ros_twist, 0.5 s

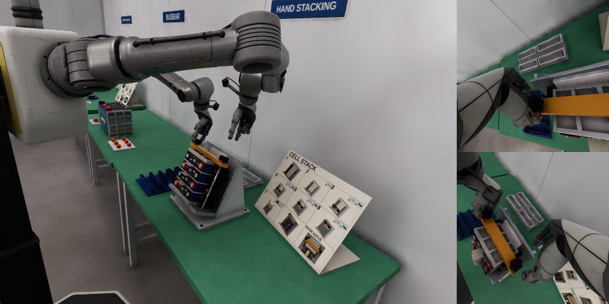R 552 -332 357, -39 12 -91, 91 22 -36, 43, tips 12 10 134, 17 91 136, 7 47 80, -11 44 71. L 580 -120 280, -39 12 -91, -91 -23 36, 24, tips 14 -22 134, 16 -78 136, 7 -47 80, -11 -43 71. Base. Camera -231 -896 682, 74 55 -38, 62 -78 7

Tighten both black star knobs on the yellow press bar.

right_twist: {linear: {x: 0.000, y: 0.000, z: 0.000}, angular: {x: 0.00, y: 0.00, z: 0.00}}
right_gripper: {position: 0.043}
right_thumb: {thumb_x: 0.000, thumb_y: 0.000, thumb_z: 0.000}
right_index: {index_x: 0.000, index_y: 0.000, index_z: 0.000}
right_middle: {middle_x: 0.000, middle_y: 0.000, middle_z: 0.000}
right_ring: {ring_x: 0.000, ring_y: 0.000, ring_z: 0.000}
left_twist: {linear: {x: 0.000, y: 0.000, z: 0.000}, angular: {x: -0.01, y: 0.00, z: 0.00}}
left_gripper: {position: 0.004}
left_thumb: {thumb_x: 0.002, thumb_y: -0.035, thumb_z: -0.008}
left_index: {index_x: 0.005, index_y: 0.039, index_z: -0.010}
left_middle: {middle_x: 0.000, middle_y: 0.000, middle_z: -0.008}
left_ring: {ring_x: 0.000, ring_y: 0.001, ring_z: -0.005}
cmd_vel: {linear: {x: 0.000, y: 0.000}, angular: {z: 0.000}}
